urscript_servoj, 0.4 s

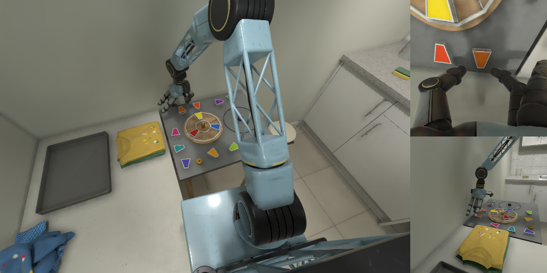R joints 2 44 18 97 -22 35 -72, 785 149 70, 14 3 -99, -18 98 0, 52, tips 0 -39 176, 30 122 159, 0 36 178, -30 122 159. Torso joints 505. Camera 10 187 825, 55 -13 -83, -23 -97 0
servoj([0.0262, 0.7624, 0.3200, 1.6931, -0.3920, 0.6034, -1.2494])
rq_move(168)
set_thumb([0.000, -0.039, 0.176])
set_index([0.030, 0.122, 0.159])
set_middle([0.000, 0.036, 0.178])
set_ring([-0.030, 0.122, 0.159])
set_torso([0.505])

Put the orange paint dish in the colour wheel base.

servoj([0.0226, 0.7639, 0.3164, 1.6994, -0.3949, 0.5939, -1.2445])
rq_move(167)
set_index([0.030, 0.126, 0.155])
set_ring([-0.030, 0.126, 0.155])
